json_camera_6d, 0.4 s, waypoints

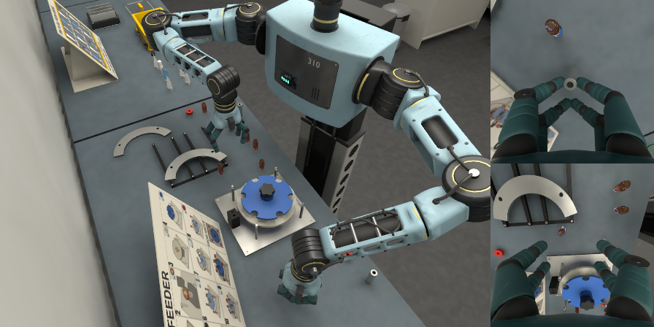R -55 -71 1053, 1 65 76, 91 -32 26, 69, tips 18 -43 131, 19 43 131, -19 43 131, -19 -43 131. L 128 314 825, 1 65 76, 96 21 -20, 13, tips 18 12 131, 19 -17 131, -19 -8 130, -19 4 129. Base. Camera 1753, -2 -65 -76
{"right": {"position": [-0.055, -0.071, 1.053], "rotation": [-0.413, -0.687, 0.598, 0.911, -0.320, 0.261], "gripper": 0.069, "thumb": [0.018, -0.043, 0.131], "index": [0.019, 0.043, 0.131], "middle": [-0.019, 0.043, 0.131], "ring": [-0.019, -0.043, 0.131]}, "left": {"position": [0.128, 0.314, 0.825], "rotation": [0.292, -0.726, 0.622, 0.956, 0.215, -0.199], "gripper": 0.013, "thumb": [0.018, 0.012, 0.131], "index": [0.019, -0.017, 0.131], "middle": [-0.019, -0.008, 0.130], "ring": [-0.019, 0.004, 0.129]}, "base": [0.000, 0.000, 0.000]}

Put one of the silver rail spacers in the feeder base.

{"right": {"position": [-0.055, -0.072, 1.053], "rotation": [-0.413, -0.687, 0.598, 0.911, -0.320, 0.261], "gripper": 0.070, "thumb": [0.018, -0.043, 0.131], "index": [0.019, 0.043, 0.131], "middle": [-0.019, 0.044, 0.131], "ring": [-0.019, -0.044, 0.131]}, "left": {"position": [0.120, 0.267, 0.783], "rotation": [0.301, -0.723, 0.621, 0.953, 0.216, -0.210], "gripper": 0.000, "thumb": [0.018, 0.006, 0.128], "index": [0.019, -0.008, 0.128], "middle": [-0.019, -0.003, 0.128], "ring": [-0.019, -0.001, 0.127]}, "base": [0.000, 0.000, 0.000]}
